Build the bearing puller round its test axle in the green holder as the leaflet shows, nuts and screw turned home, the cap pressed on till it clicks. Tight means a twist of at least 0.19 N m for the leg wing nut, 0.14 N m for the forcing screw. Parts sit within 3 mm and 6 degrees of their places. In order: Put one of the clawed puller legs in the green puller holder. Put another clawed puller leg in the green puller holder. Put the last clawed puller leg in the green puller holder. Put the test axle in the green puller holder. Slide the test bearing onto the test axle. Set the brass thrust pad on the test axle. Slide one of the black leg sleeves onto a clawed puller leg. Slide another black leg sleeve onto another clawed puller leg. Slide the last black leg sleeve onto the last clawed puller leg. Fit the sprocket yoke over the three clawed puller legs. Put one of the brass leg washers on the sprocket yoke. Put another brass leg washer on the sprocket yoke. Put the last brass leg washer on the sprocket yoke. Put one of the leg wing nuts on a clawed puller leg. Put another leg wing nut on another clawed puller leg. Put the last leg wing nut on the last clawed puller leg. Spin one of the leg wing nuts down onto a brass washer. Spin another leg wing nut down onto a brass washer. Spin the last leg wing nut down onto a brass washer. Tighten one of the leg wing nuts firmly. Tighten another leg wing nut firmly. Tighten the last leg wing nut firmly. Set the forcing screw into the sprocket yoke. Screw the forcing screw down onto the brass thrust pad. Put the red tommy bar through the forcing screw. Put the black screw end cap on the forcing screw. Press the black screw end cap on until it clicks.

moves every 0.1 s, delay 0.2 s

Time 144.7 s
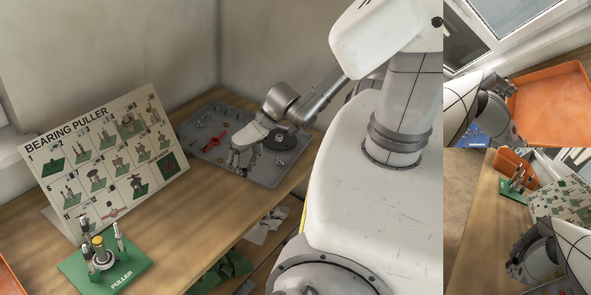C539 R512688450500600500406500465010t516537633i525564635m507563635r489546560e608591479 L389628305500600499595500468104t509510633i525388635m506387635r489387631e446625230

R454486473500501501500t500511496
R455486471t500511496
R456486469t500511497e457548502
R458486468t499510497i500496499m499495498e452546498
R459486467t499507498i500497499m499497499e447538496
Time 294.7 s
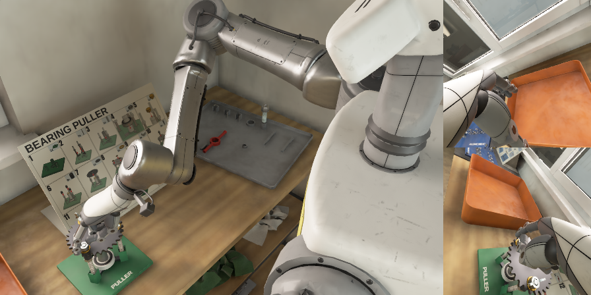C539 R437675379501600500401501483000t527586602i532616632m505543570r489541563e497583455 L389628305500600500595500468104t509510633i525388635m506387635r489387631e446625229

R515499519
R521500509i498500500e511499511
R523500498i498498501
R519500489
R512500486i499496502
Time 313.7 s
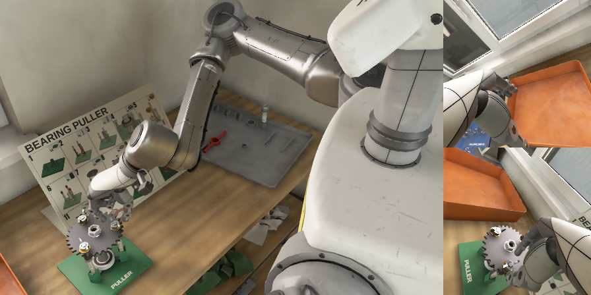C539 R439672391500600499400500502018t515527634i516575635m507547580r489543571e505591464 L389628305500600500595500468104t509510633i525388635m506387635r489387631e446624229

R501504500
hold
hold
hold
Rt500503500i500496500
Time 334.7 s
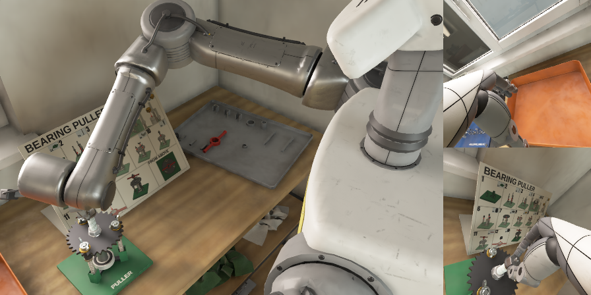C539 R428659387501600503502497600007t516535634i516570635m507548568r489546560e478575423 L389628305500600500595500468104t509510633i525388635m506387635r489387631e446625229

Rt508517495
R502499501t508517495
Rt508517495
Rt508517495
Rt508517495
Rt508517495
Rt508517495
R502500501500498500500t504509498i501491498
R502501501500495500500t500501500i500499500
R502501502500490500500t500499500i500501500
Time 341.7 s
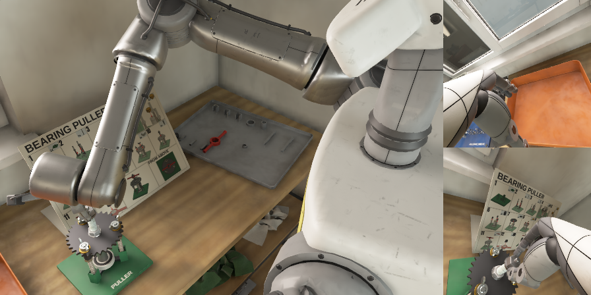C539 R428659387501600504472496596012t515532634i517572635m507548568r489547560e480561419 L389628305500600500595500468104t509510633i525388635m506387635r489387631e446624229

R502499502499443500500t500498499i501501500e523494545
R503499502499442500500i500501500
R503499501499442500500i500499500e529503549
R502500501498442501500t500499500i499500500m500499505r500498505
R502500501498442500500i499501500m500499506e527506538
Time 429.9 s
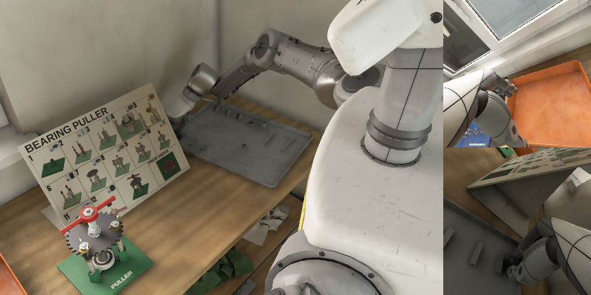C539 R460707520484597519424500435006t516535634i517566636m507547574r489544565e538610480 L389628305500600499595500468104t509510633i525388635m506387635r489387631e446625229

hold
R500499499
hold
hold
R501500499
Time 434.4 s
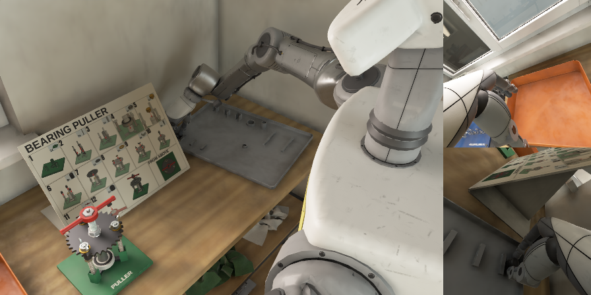C539 R461708519484597519424500435006t516534634i517566635m506547577r489544569e539610480 L389628305500600499595500468104t509510633i525388635m506387635r489387631e446625229

R500493499
R501486498m500500498r500501498
R507478494
R514474490
R526479481
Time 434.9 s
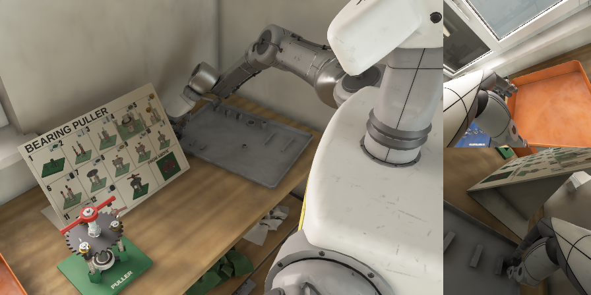C539 R461705519484597519424500435006t516534634i517566636m507547574r489544565e542604482 L389628306500600499595500468104t509510633i525388635m506387635r489387631e446625229

R537487472499501500500e536468509
R542490468499503500500e542472506
R542491467499505500500
R539490465499508500500
R535487462499510500500
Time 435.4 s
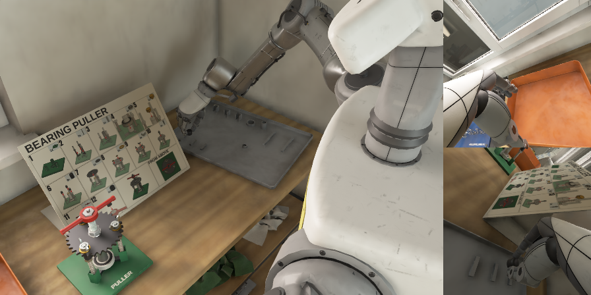C539 R478696506485597520422500438006t516534634i517566636m507547573r489545565e565587487 L389628305500600499595499468104t509510633i525388635m506387635r489387631e446625229

R528486457499511500500
R519484453499511500500
R507482451500511499500
R496482451500511500500
R486482452499511500500
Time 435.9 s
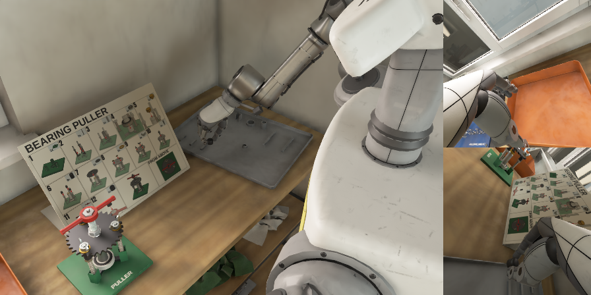C539 R493688484489597522411500455006t516534634i517566636m507547573r489545565e587582484 L389628305500600500595500468104t509510633i525388635m506387635r489387631e446625229

R480481454499511500500
R477481456500511500500
R476480456500511500500
R475480457500512500500
R474480458500512500500e454513503 Le500500501
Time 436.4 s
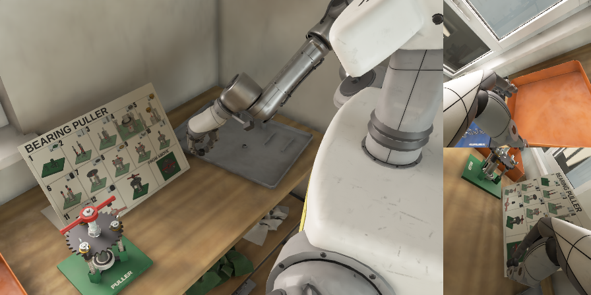C539 R483678458494597523403500475006t516534634i517566636m507547573r489545565e579587486 L389628305500600499595500468104t509510633i525388635m506387635r489387631e446625230

R473480459500511500500e448512501
R471479460501511500500e442512497
R470479460501511500500e437511492 Le499502501
R470479460501511500500e436507488
R470478461501511500500e434504482
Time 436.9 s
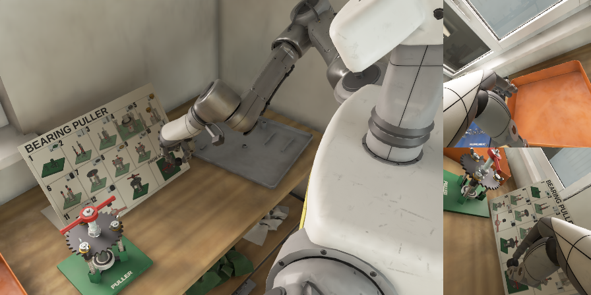C539 R468667436500597524400500498006t516534634i517566636m507547573r489545565e551594485 L389628305500600499595500468104t509510633i525388635m506387635r489387631e446625230

R470478462501512500500e436500478
R470478462500512500500e436498472
R470479461500511500500e441497469
R469482461500511500500e444497465
R469486461501511501500e446499460
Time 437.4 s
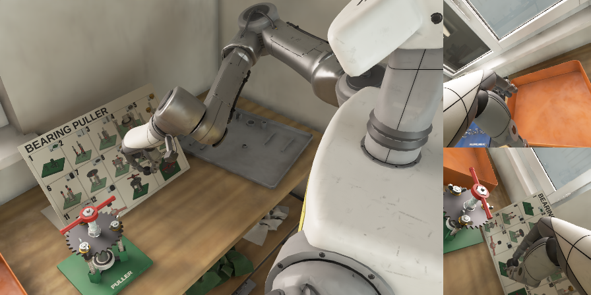C539 R452656415506597523402501520006t516534634i517566636m507547573r489545565e517594472 L389628305500600499595500468104t509510633i525388635m506387635r489387631e446625229

R469491461501509501500e451501458
R469496463500507500500e458500459
R473500469500504500500
R479500475
R486501482
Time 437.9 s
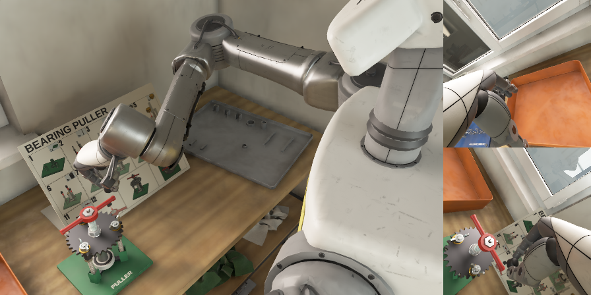C539 R434651393510597523407501536006t516534634i517566636m507547573r489545565e493594451 L389628305500600500595500468104t509510633i525388635m506387635r489387631e446625230

R491501488
R496500494
hold
R501499501
hold
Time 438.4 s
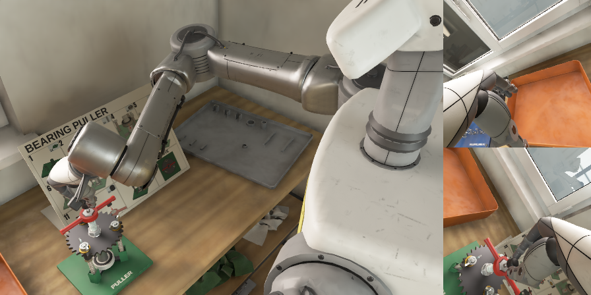C539 R428652386510597523407501537006t516534634i517566636m507547573r489545565e488595444 L389628305500600500595500468104t509510633i525388635m506387635r489387631e446625230

hold
hold
R502500501
R502500502
hold
hold
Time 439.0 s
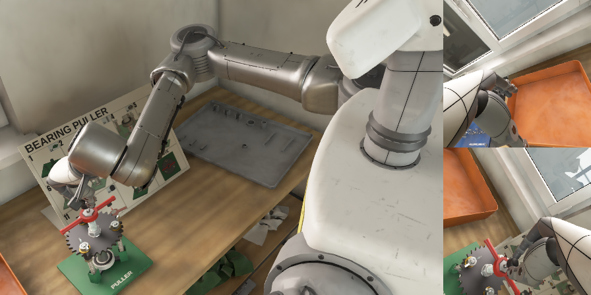C539 R428652386510597523407501537006t516534634i517566636m507547573r489545565e488595445 L389628305500600500595500468104t509510633i525388635m506387635r489387631e446625230

hold
R501500501
R501502501
R502504501
R502504501
R502502501
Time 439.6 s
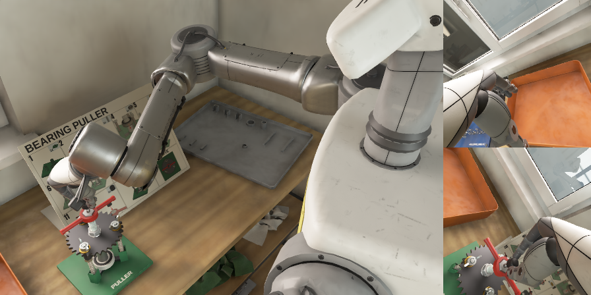C539 R427654387510597523407501537006t516534634i517566636m507547573r489545565e489596445 L389628305500600500595500468104t509510633i525388635m506387635r489387631e446625230

R501501501
hold
R502500500
hold
hold
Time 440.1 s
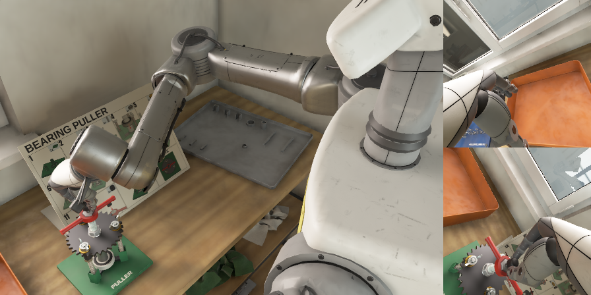C539 R427655387510597523407501537006t516534634i517566636m507547573r489545565e489596445 L389628305500600500595500468104t509510633i525388635m506387635r489387631e446625230

R501499501
R501500501
R501501501
R501502501
hold
R502501500
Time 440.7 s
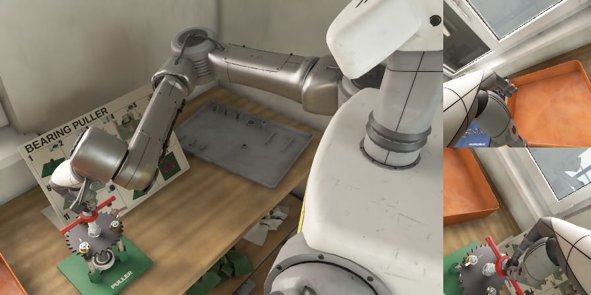C539 R427655387510597523407501537006t516534634i517566636m507547573r489545565e489597445 L389628305500600500595500468104t509510633i525388635m506387635r489387631e446625230

R502502500
R502503500
R501502501
R501501501
R502501501
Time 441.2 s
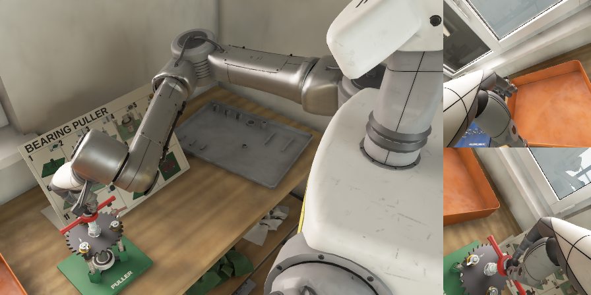C539 R427657387510597523407501537006t516534634i517566635m507547573r489545565e489598445 L389628305500600500595500468104t509510633i525388635m506387635r489387631e446625230

hold
hold
Rt501505499i501497499
R501499501t500502500i500499500
Rt500499500i500501500
hold
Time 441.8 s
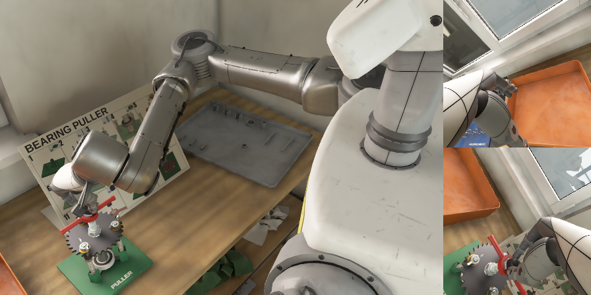C539 R427657387510597523407501537007t516533634i517566636m507547573r489545565e489598445 L389628305500600500595500468104t509510633i525388635m506387635r489387631e446625230

Rt500499500i500501500
R502498500i500502500
R502494500t499497500i499504500
R502490500499500501500t499494500i499507500m500500502r500500502
R504487501496500502500t499495500r500499504
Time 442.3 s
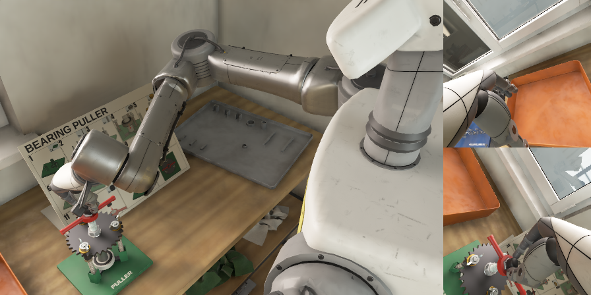C539 R427656387510597523407501537010t515531635i517568636m507547573r489545565e489598445 L389628305500600500595500468104t509510633i525388635m506387635r489387631e446625230

R507486501492500504500i500504500m500500502r500499505e511496515
R512491500488500505500m500500502r500499504
R515497499487500505500m500500502r500500503
R514500499489500504500m500500502
R512500499493500503500m500500502
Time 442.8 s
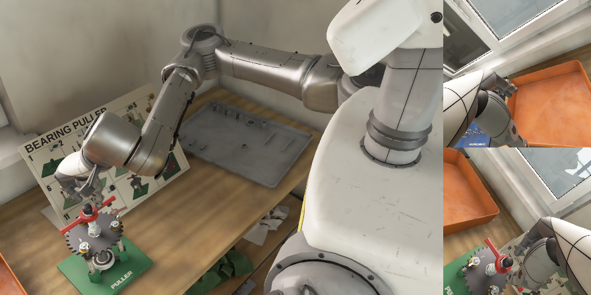C539 R431651386502600507407500536018t515526635i517574636m507547576r489543570e495598453 L389628305500600500595500468104t509510633i525388635m506387635r489387631e446625229

R507500499496500502500m500500502
Rm500500502
Rm500500502
hold
hold
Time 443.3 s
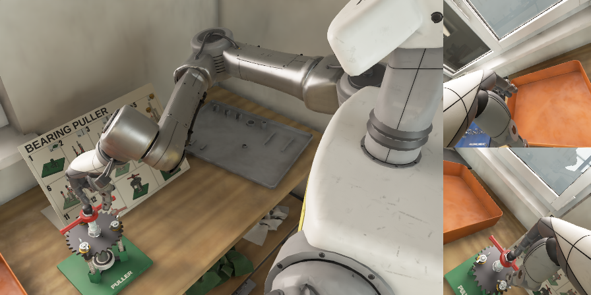C539 R434652385500600500407500536018t515526635i517575636m507547580r489544571e498601456 L389628305500600500595500468104t509510633i525388635m506387635r489387631e446625229

R502500500
R501502500
R501503500
R501502500
R502501500
R502501501
R502502501
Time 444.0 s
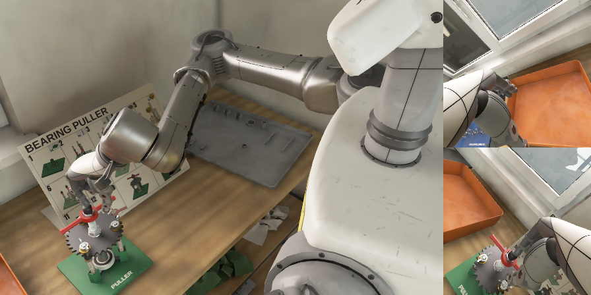C539 R434653385500600500407500536018t515526635i517575636m507547580r489544571e498602456 L389628305500600500595500468104t509510633i525388635m506387635r489387631e446625229

R501503501
R501504501i499500500
R502505501
R502505501
R502506501
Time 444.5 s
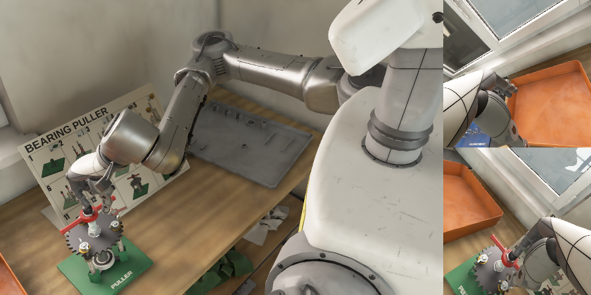C539 R434654385499600500407499536018t515526635i517574635m507547580r489544571e498603456 L389628305500600500595500468104t509510633i525388635m506387635r489387631e446625229

hold
hold
Ri500501500
hold
Ri500502501e499496500
Re496478499
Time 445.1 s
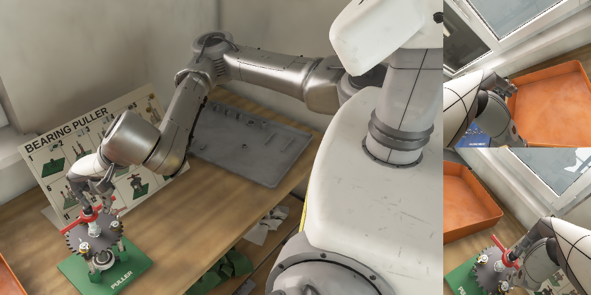C539 R434654385498600500407498536018t515526635i516574635m507547580r489544571e498603456 L389628305500600500595500468104t509510633i525388635m506387635r489387631e446625230

Re494461498
Re494452494
Re494452491
Re495454489
Ri500503501e494455483
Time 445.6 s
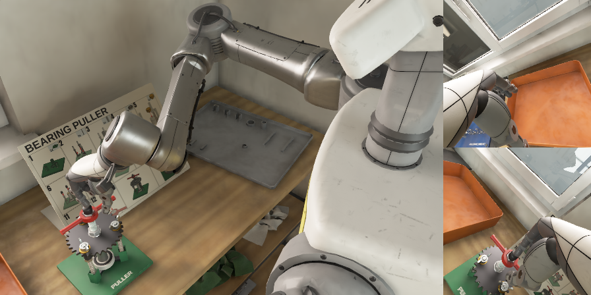C539 R434654385498600500407498536018t515526635i516574635m507547580r489544571e496582454 L389628305500600500595500468104t509510633i525388635m506387635r489387631e446625230

Re495454480
Re495457476
R502504501i500504501e495461474
R502498501t499496499i500508501e499470482
R503488501t499493499i500513501
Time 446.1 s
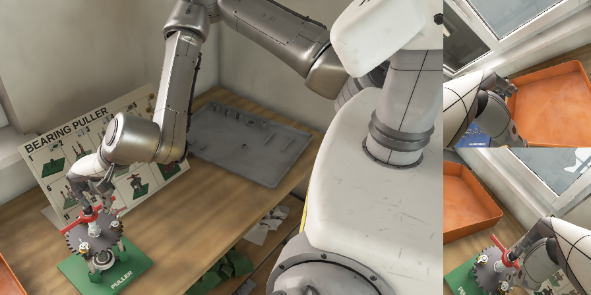C539 R434654385498600500407498536018t515526635i516574635m507547580r489544571e494557443 L389628305500600500595500468104t509510633i525388635m506387635r489387631e446625230

R506473502t498490500i500515500
R511462502t498490500i500509499
R525463501i500503499e520469502
R538470501i500499500e523472505
R542479501
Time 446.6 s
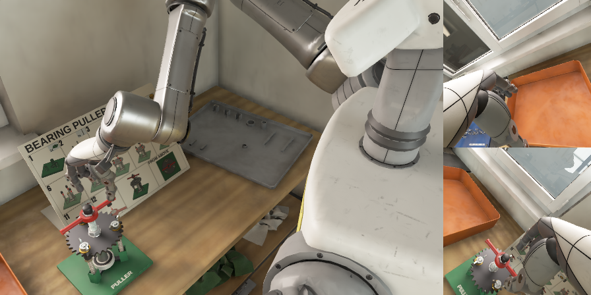C539 R439640385499600500407499536038t513514634i516590635m507547580r489544571e501543443 L389628305500600500595500468104t509510633i525388635m506387635r489387631e446625229

R540485502i500499500e520483506
R529490501e516469487
R517495498e513451460
R511498493499499500500e513433423
R512495500500500499500e520430400
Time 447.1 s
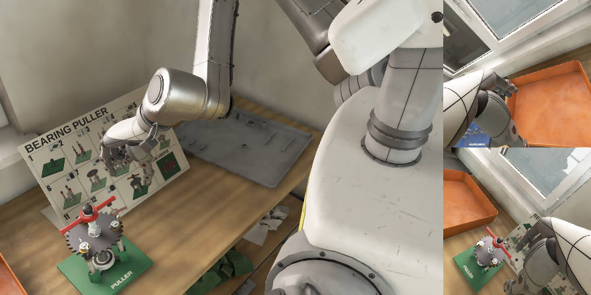C539 R456633385499600499407499536039t512513634i516589635m507547580r489544571e512526438 L389628306500600499595499468104t509510633i525388635m506387635r489387631e446625229

R510493506e517458432
R505496506501501499500e507488477
R501500506e499500495
Re498501498
hold
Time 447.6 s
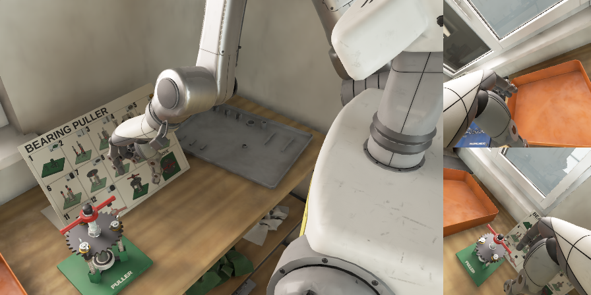C539 R459631386500600500407500536039t512513634i516589635m507547580r489544571e518507411 L389628305500600500595500468104t509510633i525388635m506387635r489387631e446625230

hold
hold
hold
hold
hold
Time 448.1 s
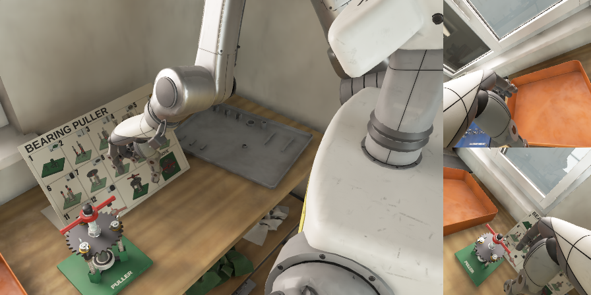C539 R459631385500600500407500536039t512513634i516589635m507547580r489544571e518507411 L389628305500600500595500468104t509510633i525388635m506387635r489387631e446625229

hold
hold
hold
hold
hold
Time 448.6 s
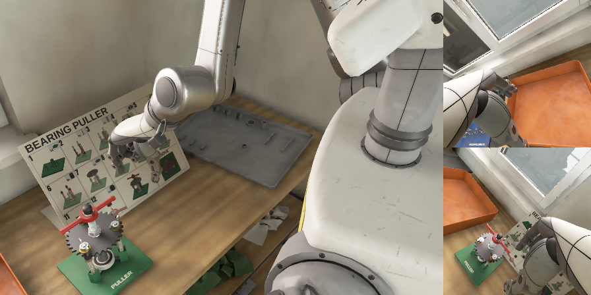C539 R459631386500600500407500537039t512513634i516589635m507547580r489544571e518507411 L389628305500600500595500468104t509510633i525388635m506387635r489387631e446625230

hold
hold
hold
hold
hold
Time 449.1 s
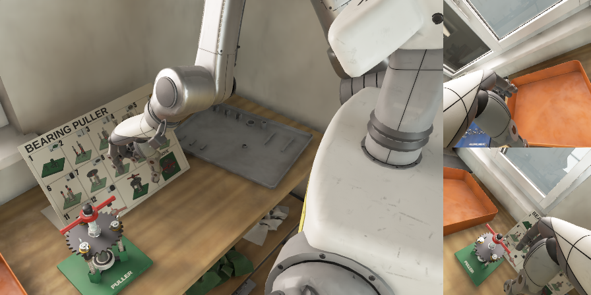C539 R459632386500600500407500537039t512513634i516589635m507547580r489544571e518507411 L389628305500600500595500468104t509510633i525388635m506387635r489387631e446625230

done
